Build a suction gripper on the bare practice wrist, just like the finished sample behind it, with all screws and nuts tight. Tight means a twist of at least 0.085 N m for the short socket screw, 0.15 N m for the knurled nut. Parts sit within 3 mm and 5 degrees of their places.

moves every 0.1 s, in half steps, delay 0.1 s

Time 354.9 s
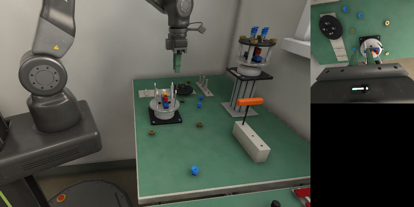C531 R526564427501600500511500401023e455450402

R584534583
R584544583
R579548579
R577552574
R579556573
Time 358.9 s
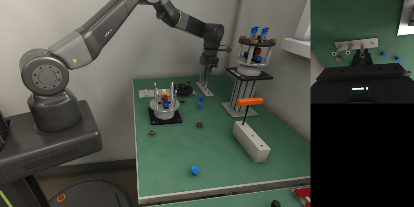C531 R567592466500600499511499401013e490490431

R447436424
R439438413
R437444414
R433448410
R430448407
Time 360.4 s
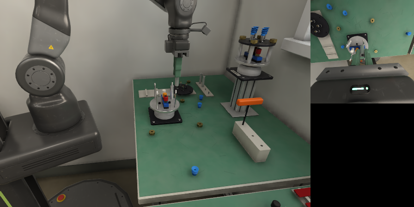C531 R520564403500600500510500401013e450447392

hold
hold
R497500501
hold
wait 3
R498504499
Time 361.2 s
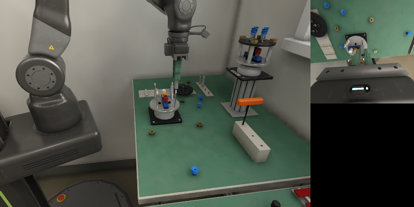C531 R520565403500600500510500401013e450447392

R498508499
R498508499
hold
R497502501
hold
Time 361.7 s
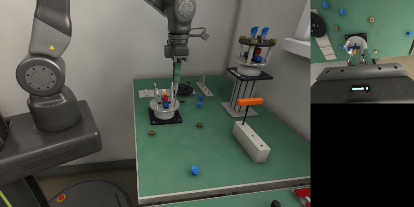C531 R520567403500600500510500401013e451447393

R498502499
R499504497
R499504497
R498504499
hold
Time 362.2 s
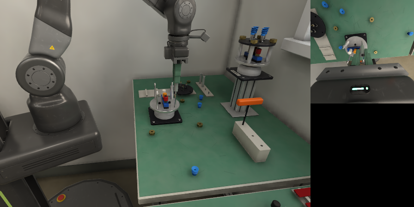C531 R520568402499600500510500401013e452447393

hold
hold
R498504499
R498512499
R498520499
R497530501
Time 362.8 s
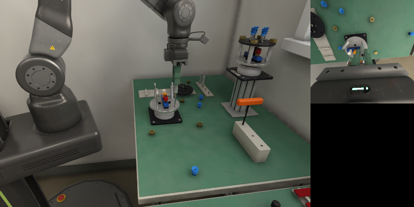C531 R520571402500600500511500401013e454448393

R499540502
R500548500
R498548499
R497540501
R497528501
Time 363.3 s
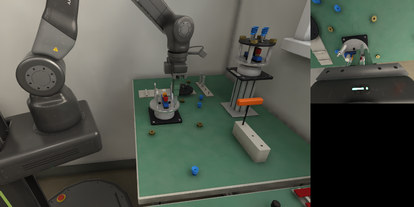C531 R520583403499600499510500401013e462452397

R498520499500500500514
R498512499500500500510
R500506500
R500502500
hold
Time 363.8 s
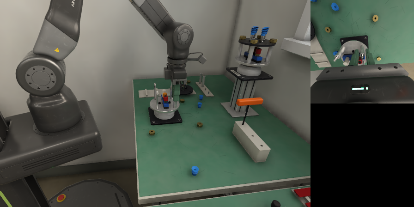C531 R520587403499600500510500401023e465454398

hold
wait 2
R497488501
R496476500
R494452498
R496428500
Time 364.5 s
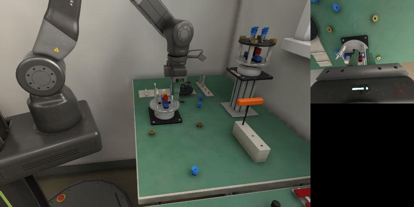C531 R520581403499600500510500401023e461452396

R503404508
R515396523500500500503
R531426553
R547466580
R560502596
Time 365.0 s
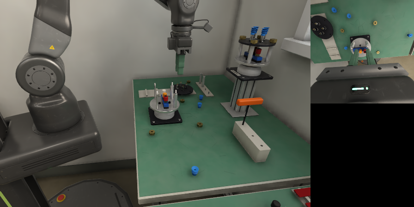C531 R526561413500600500510500401024e453448396

R563522599
R562536596
R561540594
R561544594
R559546593
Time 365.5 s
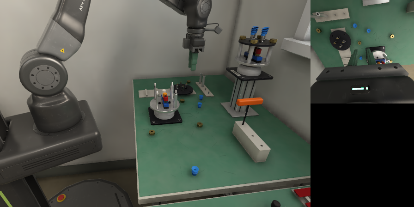C531 R543570440499600499510499401026e471461413

R559548593
R559550593
R559550593
R559546593
R555546587
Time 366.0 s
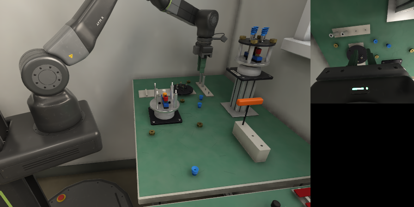C531 R560583466499600499510499401026e485483430

R548546576
R533538553
R519528533
R507516515
R501510503
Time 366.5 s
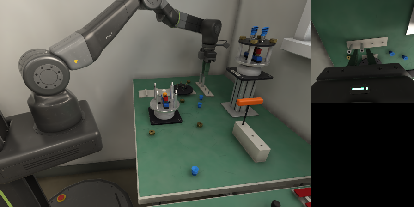C531 R568592479499600499510499401026e492499439

hold
R497502497
hold
R498500499
hold
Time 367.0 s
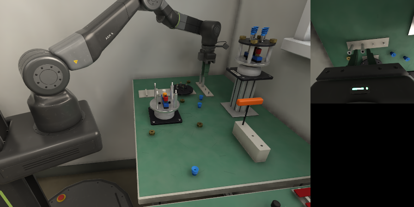C531 R568593479500600500510500401026e492500439

hold
hold
R497502497
R497508497
R498518499
R498524499
